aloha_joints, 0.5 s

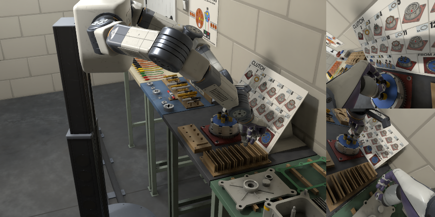R joints 103 51 -145 90 -38 13 129, 566 -297 1022, 0 0 -100, 71 70 0, 10, tips 15 34 124, 23 59 125, 6 59 126, -10 40 66, -21 39 59. L joints 66 0 -97 68 43 -103 136, 553 6 978, 1 1 -100, -45 -89 -1, 0, tips 15 -36 124, 16 -58 125, 6 -44 70, -10 -40 62, -21 -39 56. Torso joints 899. Base. Camera 290 -1412 1746, -2 89 -46, 100 1 -2
[1.152, 0.000, -1.688, 1.190, 0.757, -1.798, 2.368, 0.00, 0.015, -0.036, 0.124, 0.016, -0.058, 0.125, 0.006, -0.044, 0.070, -0.010, -0.040, 0.062, -0.021, -0.039, 0.056, 1.806, 0.890, -2.528, 1.575, -0.671, 0.229, 2.260, 0.10, 0.015, 0.034, 0.124, 0.023, 0.059, 0.125, 0.006, 0.059, 0.126, -0.010, 0.040, 0.066, -0.021, 0.039, 0.059, 0.899, 0.000, 0.000, 0.000]

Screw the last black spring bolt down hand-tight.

[1.311, 0.305, -1.931, 1.620, 0.567, -1.132, 1.654, 0.00, 0.017, -0.053, 0.117, 0.019, -0.039, 0.117, 0.006, -0.044, 0.066, -0.009, -0.041, 0.058, -0.021, -0.041, 0.053, 1.805, 0.890, -2.528, 1.575, -0.672, 0.227, 2.259, 0.10, 0.016, 0.035, 0.124, 0.023, 0.059, 0.125, 0.006, 0.059, 0.126, -0.010, 0.040, 0.066, -0.021, 0.039, 0.059, 0.899, 0.000, 0.000, 0.000]
